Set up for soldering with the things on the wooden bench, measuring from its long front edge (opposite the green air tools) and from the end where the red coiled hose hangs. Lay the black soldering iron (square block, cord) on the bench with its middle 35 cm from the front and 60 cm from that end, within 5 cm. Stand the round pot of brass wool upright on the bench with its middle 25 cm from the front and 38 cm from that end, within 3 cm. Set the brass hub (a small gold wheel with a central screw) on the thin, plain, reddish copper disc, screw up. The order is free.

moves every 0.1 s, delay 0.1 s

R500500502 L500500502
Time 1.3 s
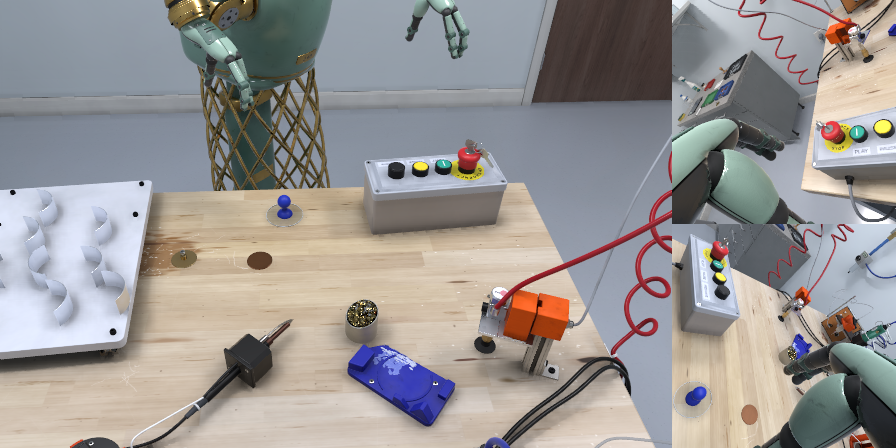C541 R456616461500600500575500434081t513490603i518589604m503589605e469552512 L543609493500600500425500566081t513510603i518411604m503411605e521554564

R500502502 L500502502
R500507502e501509498 L500508502e501510498
R500514501e501517499 L500515502e501518498
R500521501e501521498 L500521502e501522498
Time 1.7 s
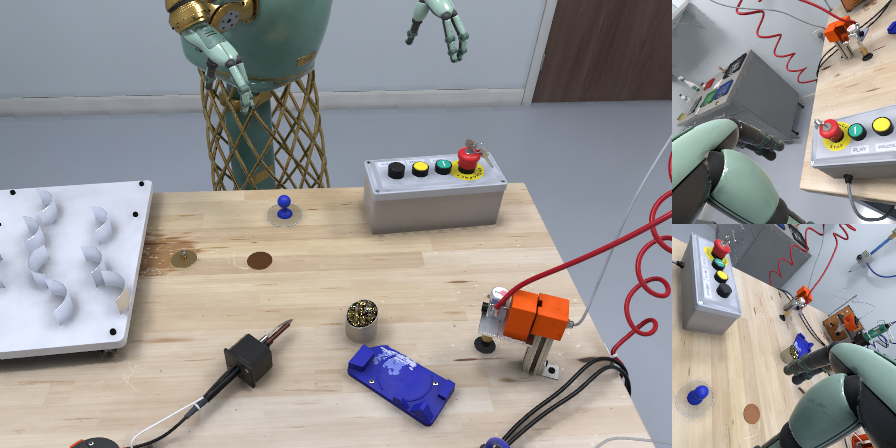C541 R456618461500600500575500434081t513490603i518589604m503589605e469553512 L543611493500600500425500566081t513510603i518411604m503411605e521555564

R500526502e500521496 L500526502e501522497
R499523502e500521497 L499524502e501522497
R499520502e501521498 L499521502e501522498
R500519502e501521499 L500519502e501522498
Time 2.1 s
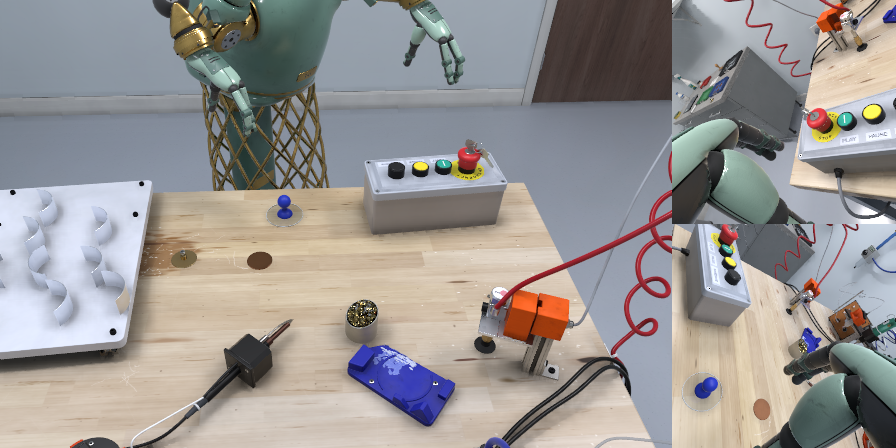C541 R456629461500600500575500434081t513490603i518589604m503589605e469562511 L543622493500600500425500566081t513510603i518411604m503411605e521565564

R500519502e501521499 L500519502e501522498
R500519502e501521498 L500519502e501522498
R500520501e501521498 L500520502e501522498
R500519501e501521498 L500520502e501522498
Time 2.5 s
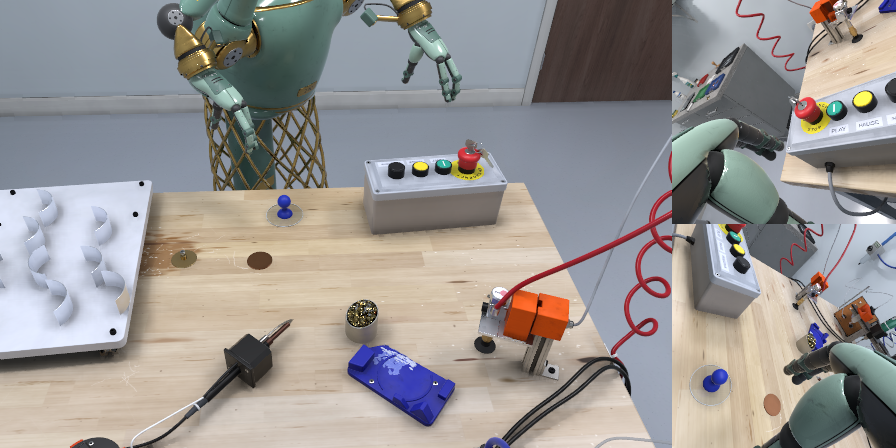C541 R456638461500600500575500434081t513490603i518589604m503589605e469571511 L543631493500600500425500566081t513510603i518411604m503411605e521574564

R499515502e501521501 L500515502e502521499
R499508502e501515501 L499507502e502515499
hold
L500500502
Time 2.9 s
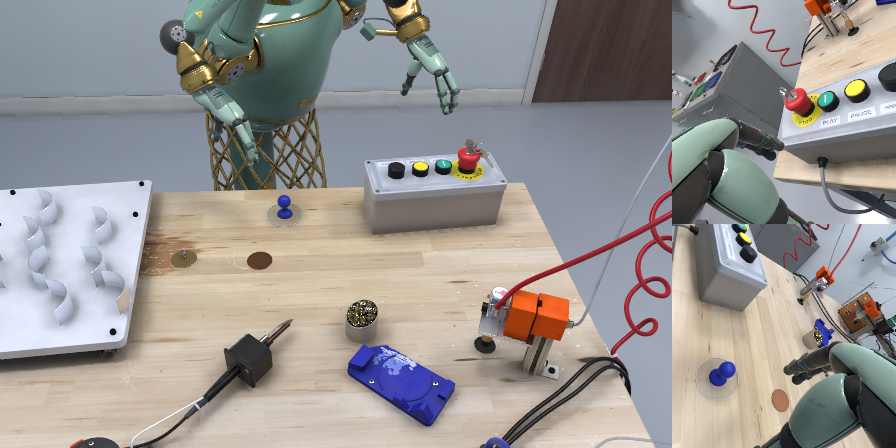C541 R456643461500600500575500434081t513490603i518589604m503589605e469579512 L543636493500600500425500566081t513510603i518411604m503411605e521582564

hold
hold
R493505493t500504501i500495501m500495500
R485509484t500512501i500488501m500488500
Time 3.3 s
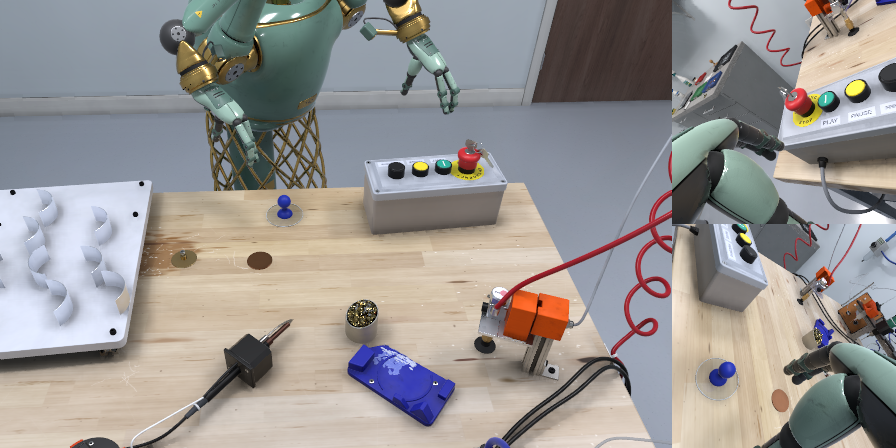C541 R455643461500600500575500434081t513490603i518589604m503589605e469579512 L543636493500600500425500566081t513510603i518411604m503411605e521582564

R479512477t500511501i500487501m500488500
R476515472t500512500i500489500m500488500
R473517469t500511500i500489500m500488500
R472517468t500512500i500489500m500488500
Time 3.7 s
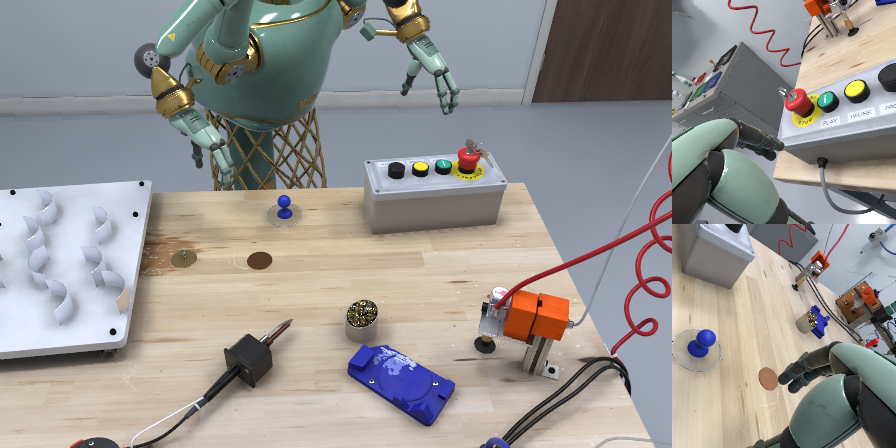C541 R446650449500600501575501434059t513504605i518574606m503575605e460580498 L543636493500600500425500566081t513510603i518411604m503411605e521582564

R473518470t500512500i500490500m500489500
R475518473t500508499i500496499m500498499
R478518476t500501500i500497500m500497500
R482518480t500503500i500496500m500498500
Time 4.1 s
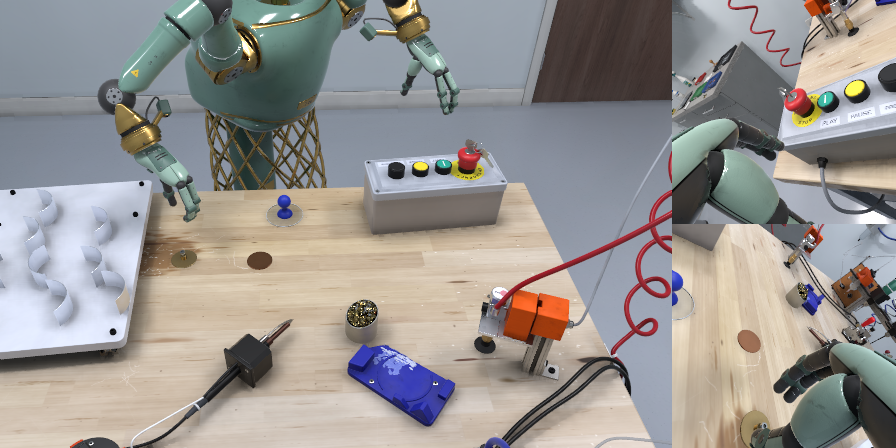C541 R434658435500600501575501434036t513516604i518563605m503565605e449587483 L543636493500600500425500566081t513510603i518411604m503411605e521582564

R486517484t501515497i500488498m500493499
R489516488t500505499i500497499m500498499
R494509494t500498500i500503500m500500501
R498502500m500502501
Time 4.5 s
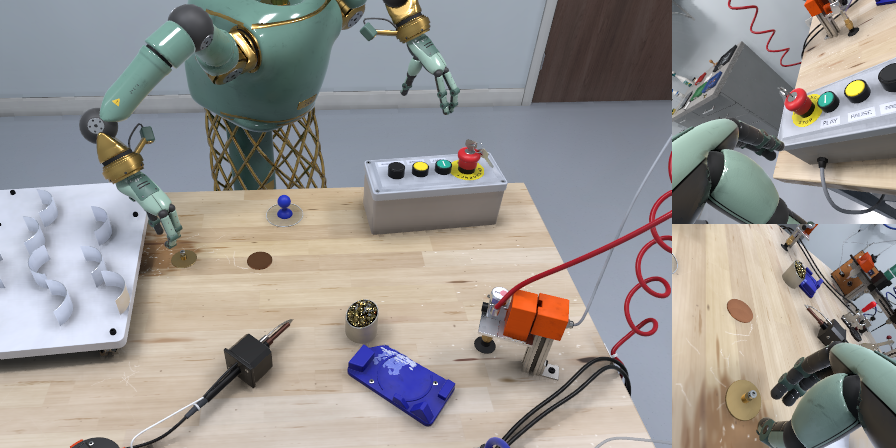C541 R428666428500600501575501434023t513523603i518556604m503560604e442595476 L543636493500600500425500566081t513510603i518411604m503411605e521581564

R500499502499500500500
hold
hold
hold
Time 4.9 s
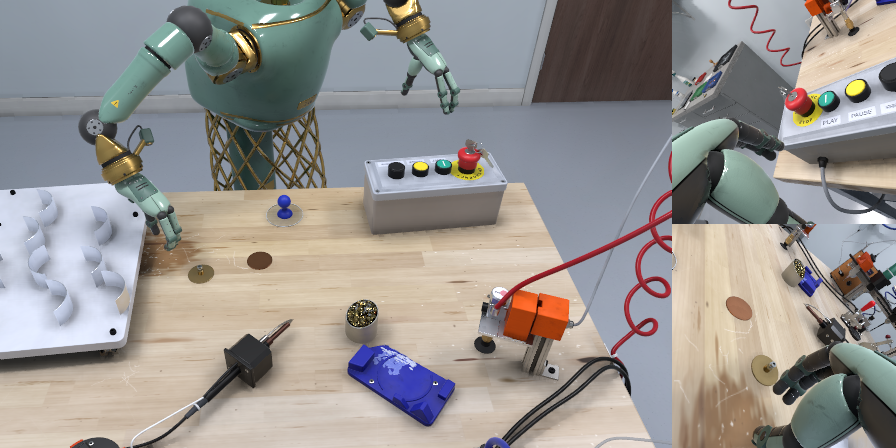C541 R428665428500600500575500434032t513517604i518561605m503562605e441595475 L543636493500600500425500566081t513510603i518411604m503411605e521581564

R500500502
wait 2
R510499493
R518499484
R520499482
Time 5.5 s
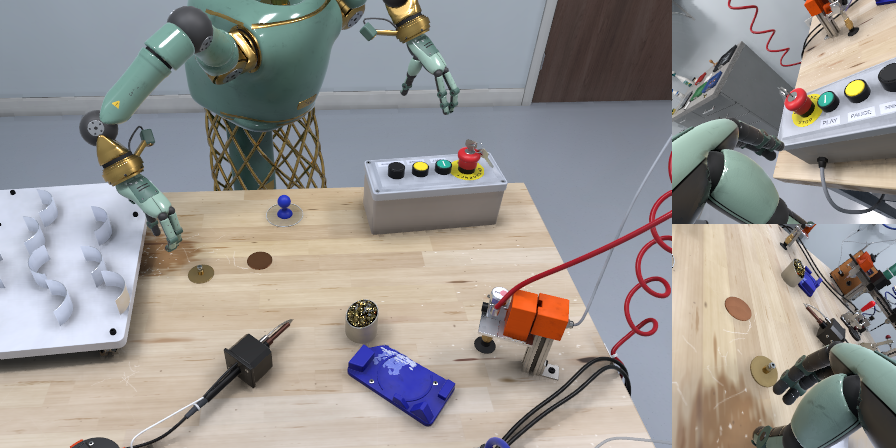C541 R430665426500600500575500434032t513517604i518561605m503562605e442596475 L543636493500600500425500566081t513510603i518411604m503411605e521582564

R518499484
R511499491
R503499499499500499500
hold
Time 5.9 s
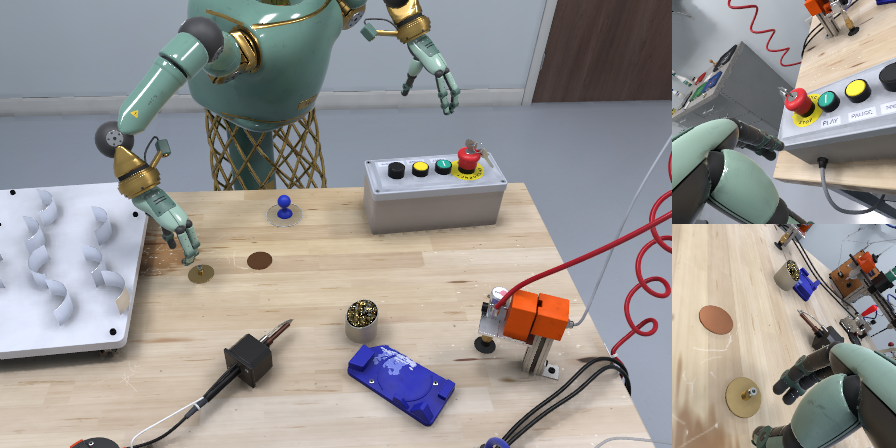C541 R437665419500600500575501434032t513517604i518561605m503562605e446599473 L543636493500600500425500566081t513510603i518411604m503411605e521581564

hold
hold
hold
R508505501
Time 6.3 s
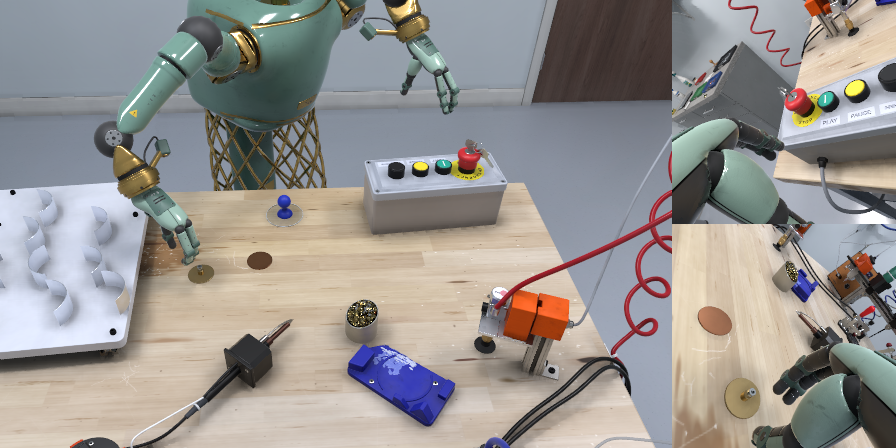C541 R437665419501600500575499434032t513517604i518561605m503562605e445598473 L543636493500600500425500566081t513510603i518411604m503411605e521581564

R515511500500501501500
R515514500
R511515501e501508495
R505515501
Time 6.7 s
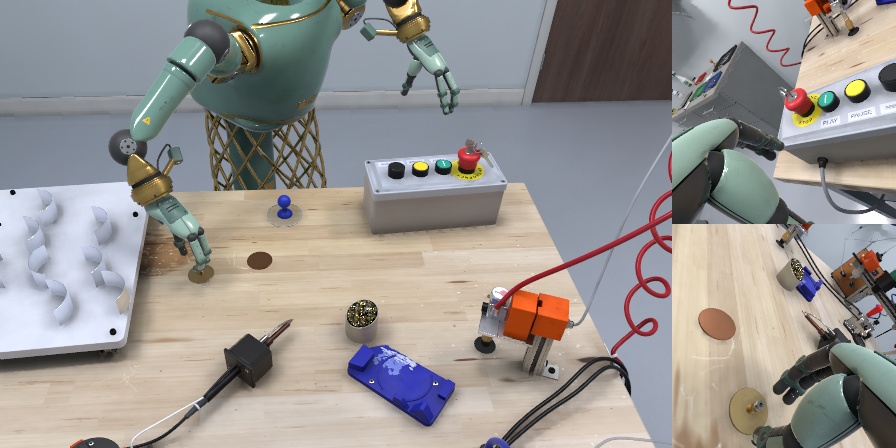C541 R441669419500600500574500433032t513517604i518561605m503562605e448600472 L543636493500600500425500566081t513510603i518411604m503411605e521581564

R501513501
R500507502
hold
hold
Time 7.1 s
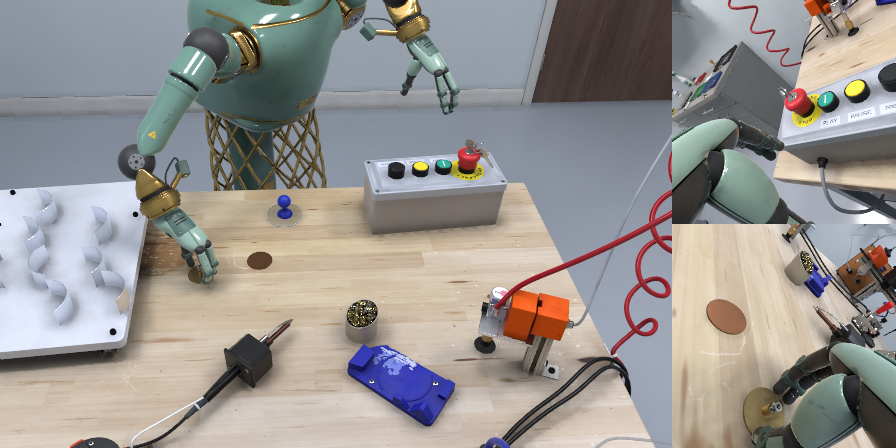C541 R443675419500600500574500433032t513517604i518561605m503562605e448602471 L543636493500600500425500566081t513510603i518411604m503411605e521582564

hold
hold
Rt500505500i500496500m500495500
hold
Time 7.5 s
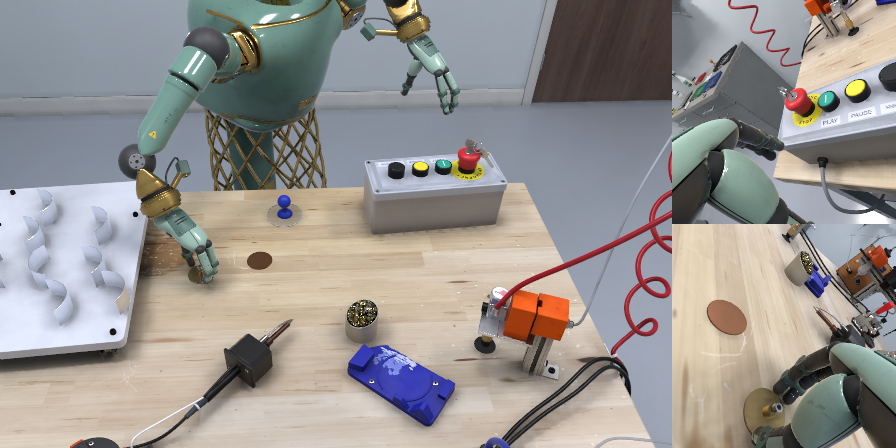C541 R444675419500600500574500433032t513517604i518561605m503562605e448602471 L543636493500600500425500566081t513510603i518411604m503411605e521582564

Ri500496500m500495500
Rt500504500i500496500m500495500
Ri500496500m500495500
Rt500503500i500496500m500495500
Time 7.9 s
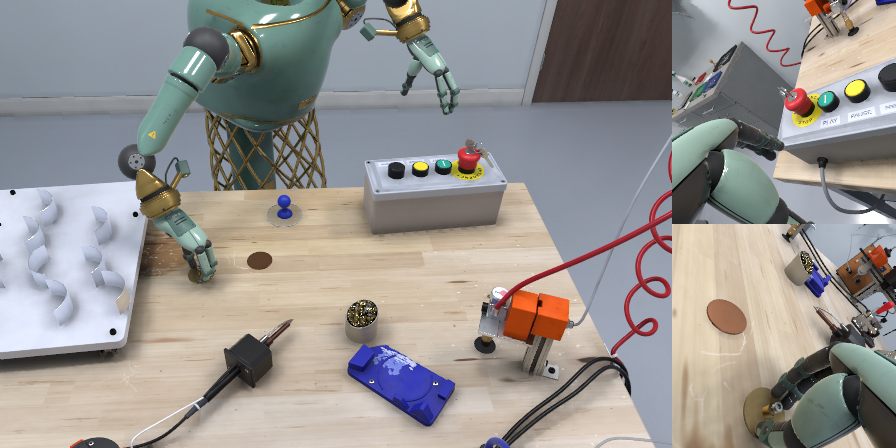C541 R443675419500600500574500433020t513523604i518556605m503555605e448602471 L543636493500600500425500566081t513510603i518411604m503411605e521582564

Rt500503500i500496500m500495500
Rt500503500i500496500m500495500
Rt500504500i500496500m500494500
Rt500504500i500495500m500494500
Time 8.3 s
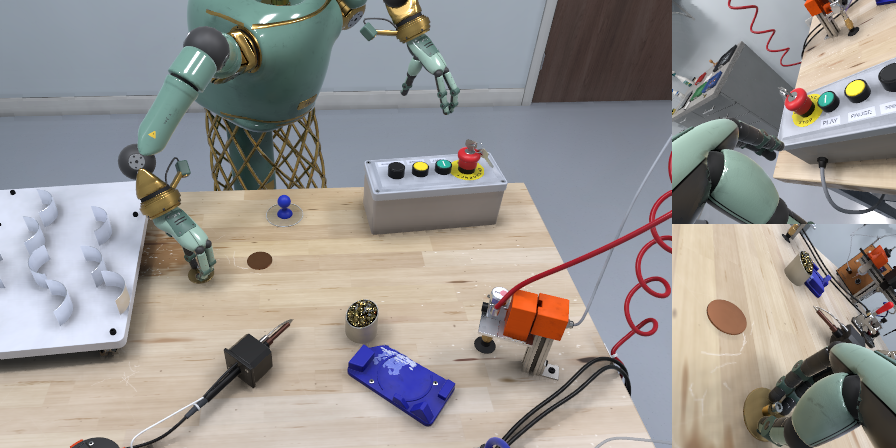C541 R443675419500600500574500433012t513526604i518551605m503549606e448602471 L543636493500600500425500566081t513510603i518411604m503411605e521582564

Rt500504500i500495500m500494500
Rt500504500i500495500
Rt500501499i500499499m500499499
Rt500503499i500498499m500500499
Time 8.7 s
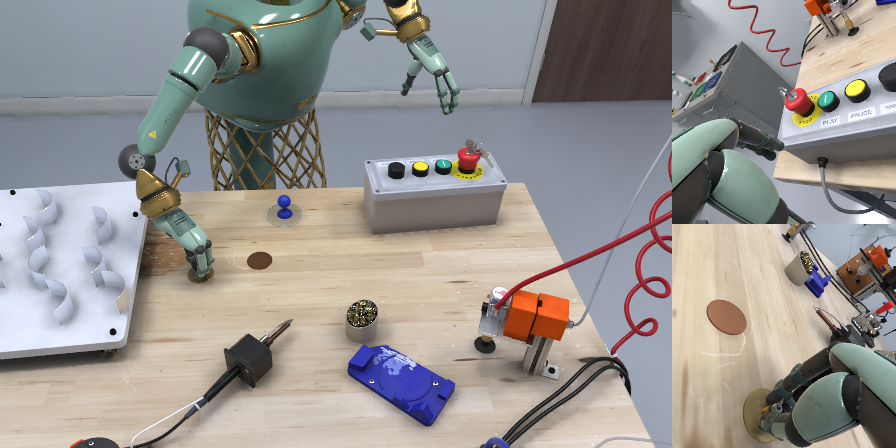C541 R444675419500600500574500433004t513529605i518548606m503543606e448602471 L543636493500600500425500566081t513510603i518411604m503411605e521582564

hold
Rt500505499i500496499m500498500
hold
hold
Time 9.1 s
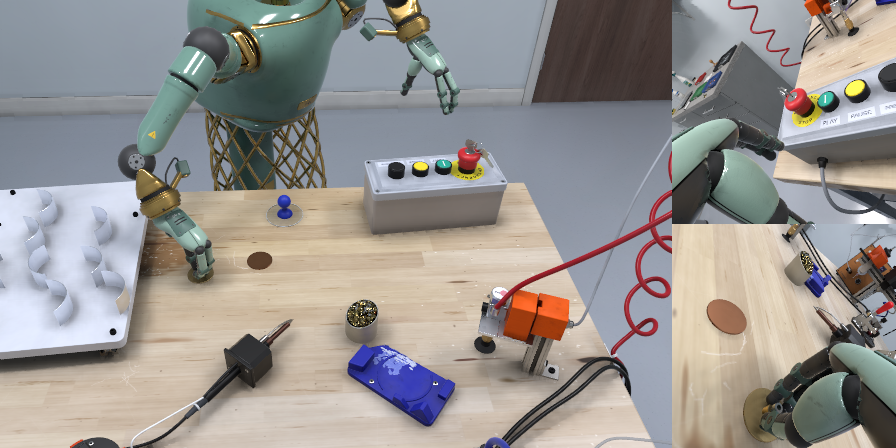C541 R443675419500600500574500433003t513530604i518548605m503542605e448602471 L543636493500600500425500566081t513510603i518411604m503411605e521582564

Rt501504499i499496499
R502494503
R505484505
R512479508
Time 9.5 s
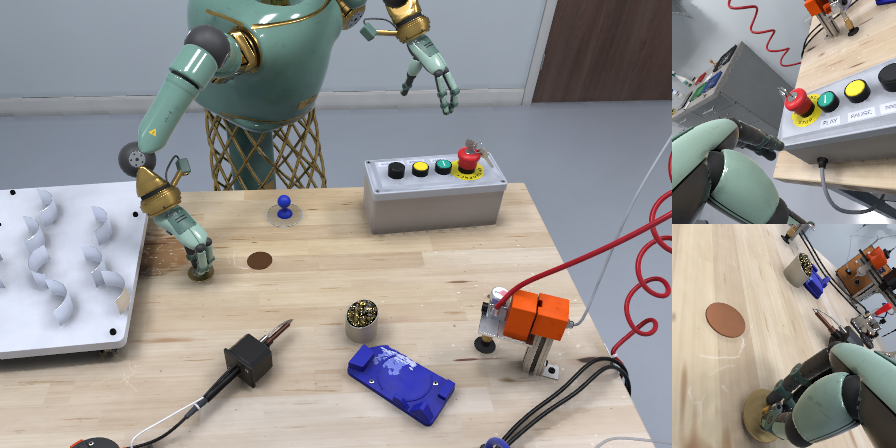C541 R444674419500600500574500433002t513530604i518548606m503541605e448601472 L543636493500600500425500566081t513510603i518411604m503411605e521582564

R521480513
R526485515
R527492515
R524496514t501505498i500495498
